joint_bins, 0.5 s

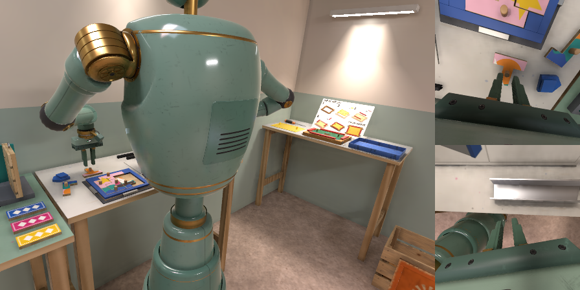R joints -23 68 -30 136 41 -73 67, 215 -296 71, 25 7 -97, 26 -97 0, 20. L joints 53 14 -63 57 79 -97 -112, 522 137 50, 0 0 -100, -3 100 0, 21. Torso joints 450. Base. Camera -574 494 516, 65 -69 -32, -71 -70 8

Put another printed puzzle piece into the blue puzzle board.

128 128 128 128 128 128 128 46 125 122 127 114 121 141 120 48 128 128 128 128
